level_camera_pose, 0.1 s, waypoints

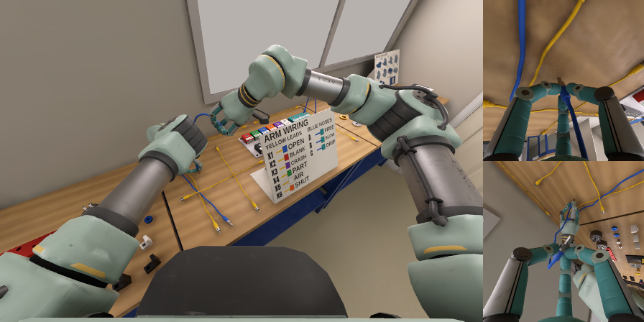R -69 295 441, -55 76 33, -52 -1 -85, 7, tips 0 -16 145, 6 7 142, -5 7 142. L -212 584 513, 37 92 12, -16 -7 99, 10, tips 0 14 145, 11 -6 143, -11 -7 143. Base. Head 0 46. Camera 624, 0 72 69, 100 0 0
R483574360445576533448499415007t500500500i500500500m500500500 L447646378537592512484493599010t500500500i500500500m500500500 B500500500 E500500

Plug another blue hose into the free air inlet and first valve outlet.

R483574360445577532449499414006t500520489i484487486m517486485 L447646378537592512484493599000t500499500i500500501m500501500 E502501
